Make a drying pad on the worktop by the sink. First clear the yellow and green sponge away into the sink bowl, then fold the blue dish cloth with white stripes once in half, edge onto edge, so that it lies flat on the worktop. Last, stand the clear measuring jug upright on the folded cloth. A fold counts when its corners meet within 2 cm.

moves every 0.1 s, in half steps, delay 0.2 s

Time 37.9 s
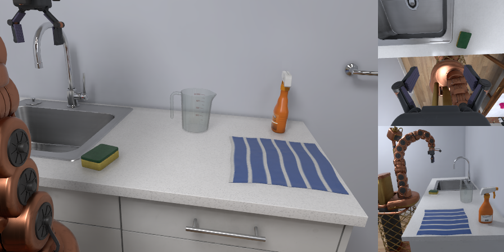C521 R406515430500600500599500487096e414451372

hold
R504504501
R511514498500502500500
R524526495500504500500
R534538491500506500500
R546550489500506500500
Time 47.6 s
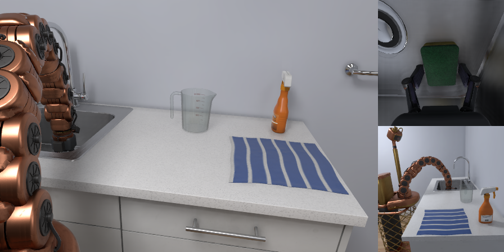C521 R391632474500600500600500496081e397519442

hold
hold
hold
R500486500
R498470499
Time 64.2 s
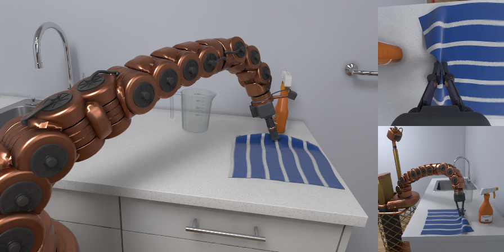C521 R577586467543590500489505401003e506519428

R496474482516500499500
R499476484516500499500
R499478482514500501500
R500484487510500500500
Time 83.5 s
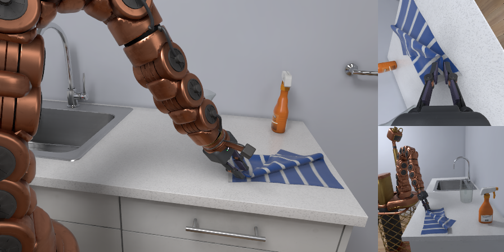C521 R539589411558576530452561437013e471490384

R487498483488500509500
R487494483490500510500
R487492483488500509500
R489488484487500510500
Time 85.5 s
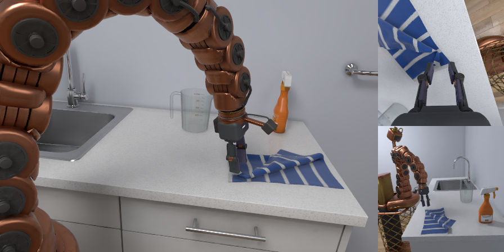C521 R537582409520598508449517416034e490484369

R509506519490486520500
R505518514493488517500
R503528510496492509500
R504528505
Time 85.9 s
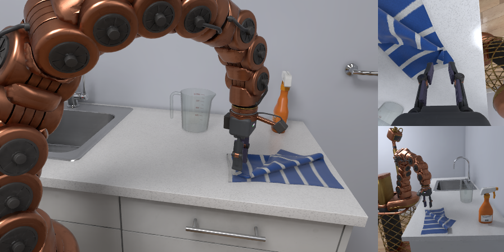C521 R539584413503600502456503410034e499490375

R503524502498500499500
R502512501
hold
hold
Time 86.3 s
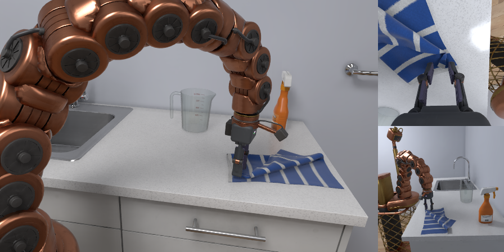C521 R539589414500600500459500409034e503494379

hold
R498502499
R497506498
R498506496
R498504496
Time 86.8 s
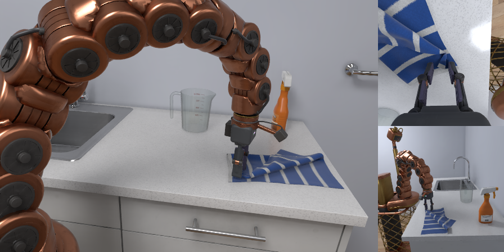C521 R539590414500600500458500409034e503494379

hold
hold
hold
R497500498500500500488
R496500495
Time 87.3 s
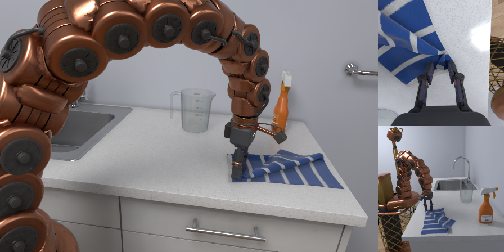C521 R539590413500600500458500409034e503495378

hold
hold
R498500499
hold
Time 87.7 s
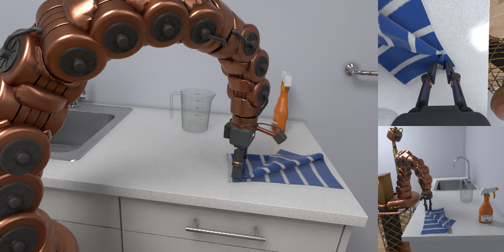C521 R538590413500600500458500409022e502494378

hold
hold
R500502497500500500490
R498502496
R498500496
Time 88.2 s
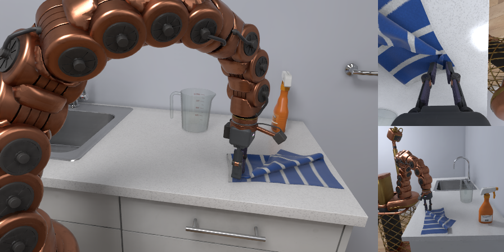C521 R538590413500600500458500409022e502494378

hold
hold
hold
hold
hold
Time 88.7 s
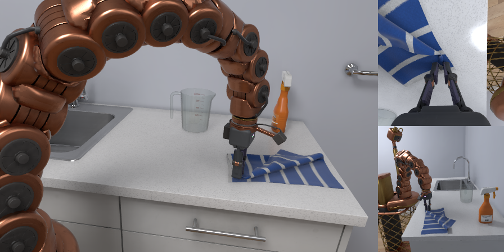C521 R538590412500600500458500409012e502494377

R498502499500500500488
hold
hold
hold
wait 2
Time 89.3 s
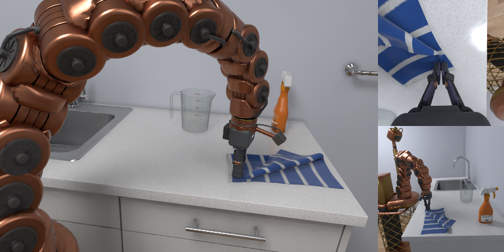C521 R538591412500600500458500409002e502494377

hold
R498494499
R499486502
R498476503
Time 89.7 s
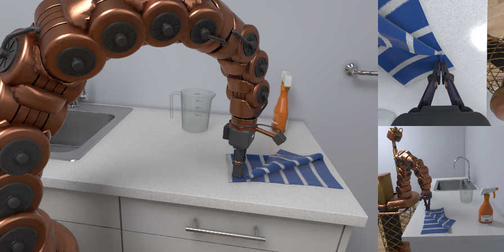C521 R538591412500600500458500409002e502494377

R496474505
R489474504
R486480505
R486494502
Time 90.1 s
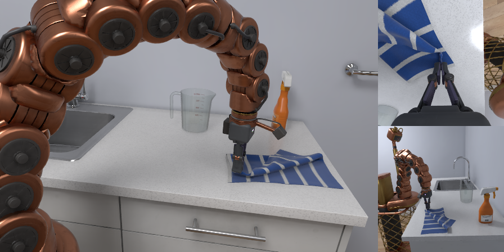C521 R537587412501600500458500409002e501492376

R490508500
R495518496
R498524493
R498524493
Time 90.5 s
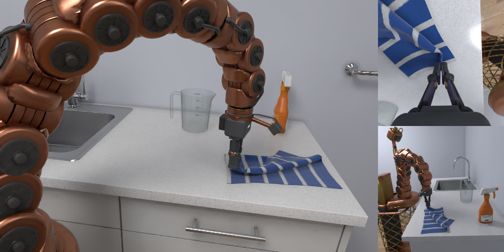C521 R534585413500600500458500409002e499490376

R499518494
hold
hold
R500500500
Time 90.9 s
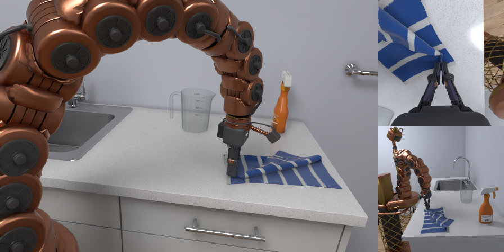C521 R534590411500600500458500409002e500492376

hold
hold
R500492503503500500500
R500484503504500498500
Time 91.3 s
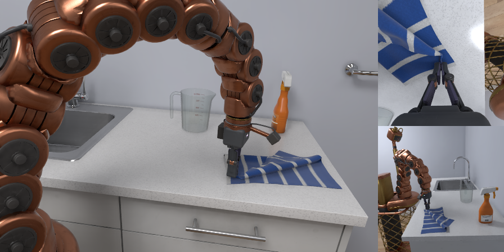C521 R534590411500600500458500409002e500493376

R499474504508500496500
R498468506511500496500
R497464508511500496500
R497464508510500497500e487486470
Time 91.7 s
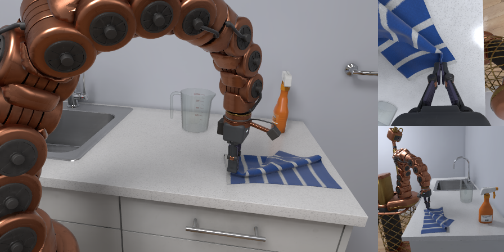C521 R534586412503600504458505409002e499491373

R497462508510500497500
R498462506511500496500
R498462509511500496500
R500466507510500497500
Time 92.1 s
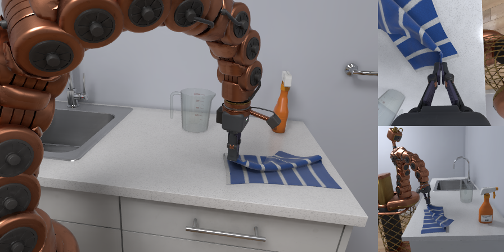C521 R533578414506599512458513410002e496487367

R500474507507498498500
R499482504505498496500
R500490503
hold
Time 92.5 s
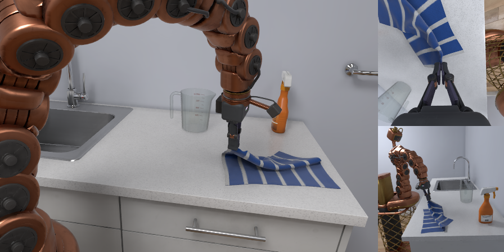C521 R533571415508598518460520411002e493484363

hold
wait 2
R498506496
R499514492499498502500
R498522486496496502500
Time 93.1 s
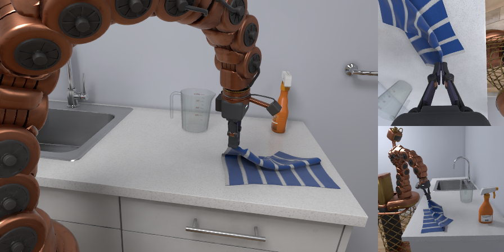C521 R533570415509598519460521411001e493483363

R499530482496496502500
R499536482493496502500
R500538483492496504500
R501538486489494504500
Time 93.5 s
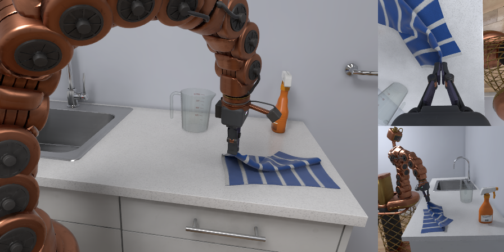C521 R533575413507598517461519410002e494485362

R500540487488494503500
R499538492486496505500
R500534493485496507500
R502528497486496505500
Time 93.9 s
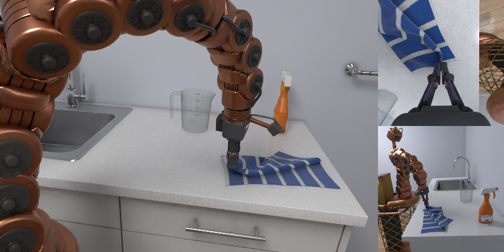C521 R533582410504599511464512407002e497489365

R500522500490498503500
R498512499494500501500
hold
hold
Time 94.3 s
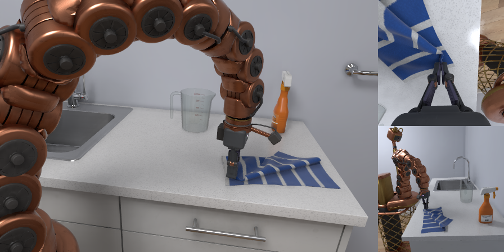C521 R533590409500600501466501406001e500492372

hold
R500500500500500500515
R500500500500500500514
hold
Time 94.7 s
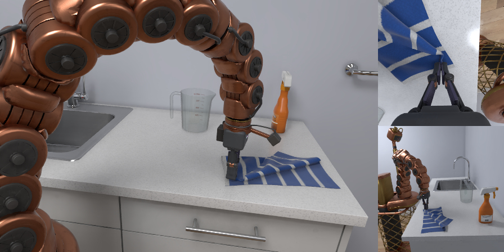C521 R533590408500600500466500406001e500493372

hold
hold
hold
hold
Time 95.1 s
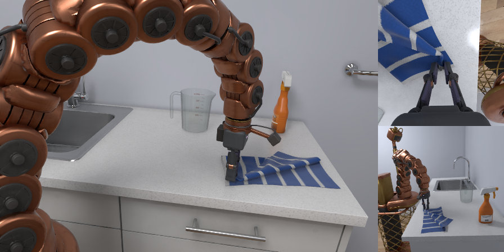C521 R533590408500600500466500406016e500493372

R498500496
R496502492
R492502484
R491502478
R491502476
R492502477
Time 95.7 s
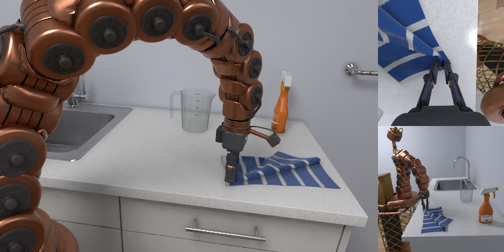C521 R532590407500600500466500406016e500492371

R489500477
R488500479
R491496481
R493492485
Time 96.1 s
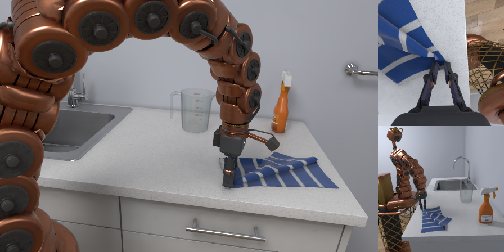C521 R530591402500600500466500406016e499491366

R496484489
R498478493e495492484
R498474496
R498476496
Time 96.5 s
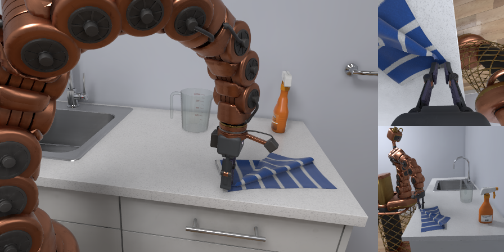C521 R529589398500600500466500406016e497490363

R500482497
R500488497
hold
hold
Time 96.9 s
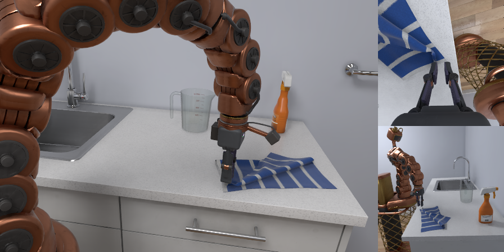C521 R528584397500600500466500406016e496487360

hold
R508496509500496497517
R519492519498494496500
R530490530499490494500
R542488541499488492500
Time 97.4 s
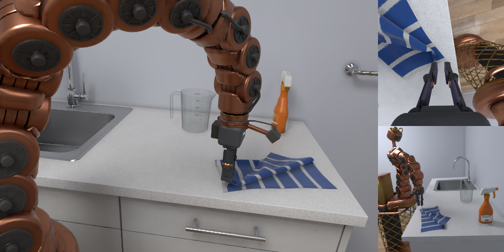C521 R529583398501600500467500406017e496487360

R554482552498486489500
R559480561497482488500
R567476567496480485500
R569478571497478483500
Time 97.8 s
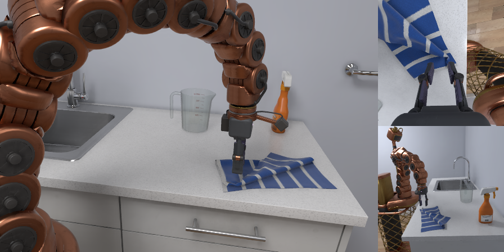C521 R537580406505600499475500403033e498488370

R568484573499478482500
R567494572499478482500
R568502573500478480500
R567510572501478481500
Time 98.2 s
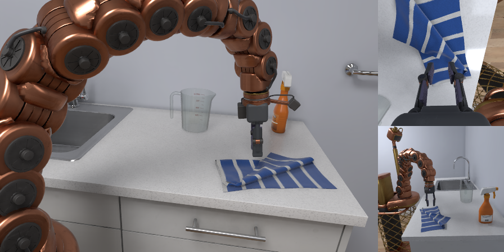C521 R551576421515599499491500400033e500491386

R568512570501478481500
R563516566501478481500
R550518554502484484500
R537522540502488487500
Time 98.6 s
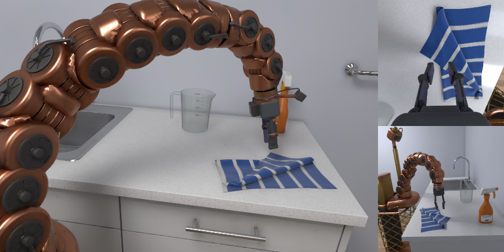C521 R565577436526597502507500400033e503499402

R522526521
R508528506
R500516500
hold
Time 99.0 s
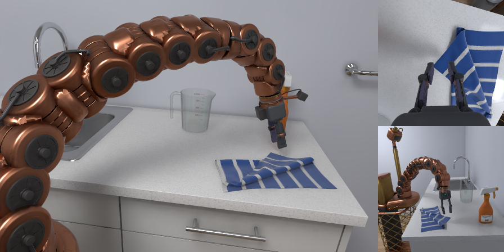C521 R573581445533594505516500401033e505507410

hold
hold
R503504500
R503510500500498500500
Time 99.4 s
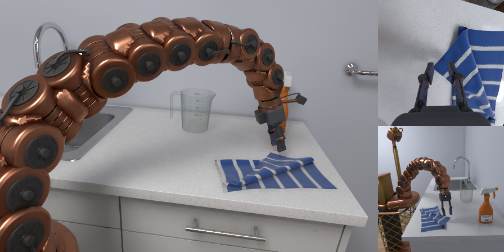C521 R573584446534594506516500401033e505508409

R502516501
R502520501500496500500
R500522503
R500522500500498500500
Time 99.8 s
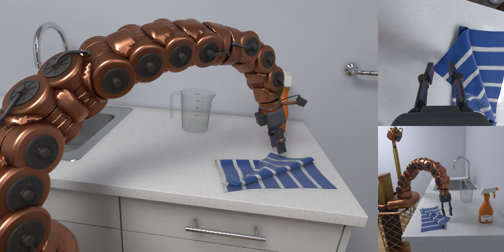C521 R574586446533594506517500401033e506509409

R497516500500498500500
R500510500
R500506500500498500500
hold
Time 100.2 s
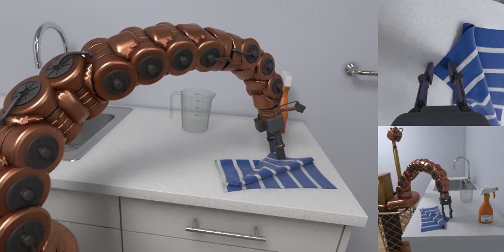C521 R574591446533594506519500402033e507511410

hold
R500506500500500500490
hold
hold
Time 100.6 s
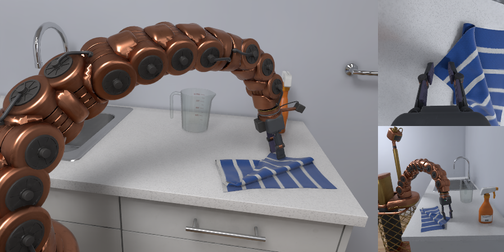C521 R574591446533594507520500402033e507511409

hold
hold
hold
hold
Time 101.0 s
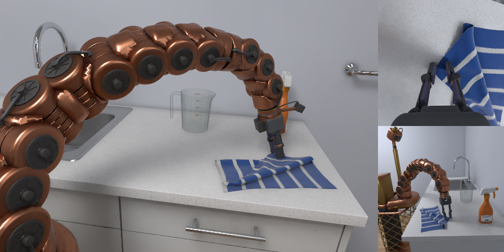C521 R574591446534594507520500402023e507511409

hold
R500506500500500500490
R500508500
hold
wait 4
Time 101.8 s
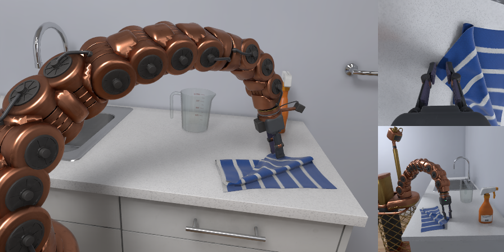C521 R574591446534594507520500402022e507511409

R500508500500500500497
hold
hold
hold
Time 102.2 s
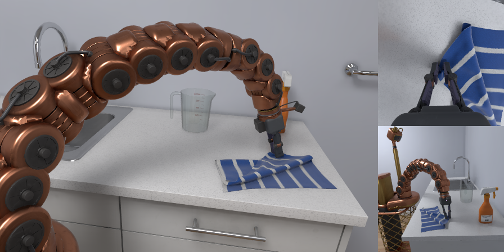C521 R573591446534594507520500402012e507511409

hold
R500508500499500502495
R500510500499500502495
hold
R500508500500500500500
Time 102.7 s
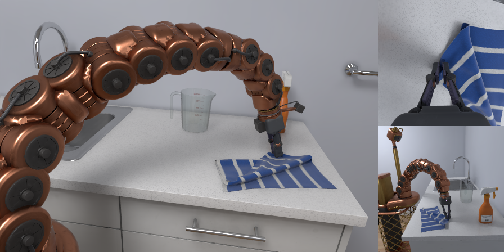C521 R573591446534594507520500402004e507511409

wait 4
R501502498
R502494497
R502482494502500501500
R500472490504498501500
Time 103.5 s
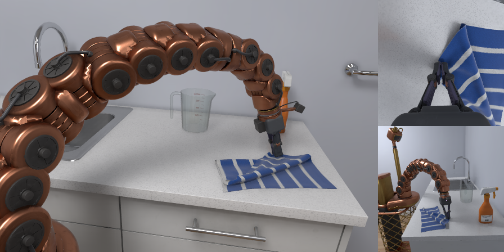C521 R573591446534594507520500402003e507511409

R501468481507496500500
R501470476510492503500
R503470472514490505500
R503468472515490503500
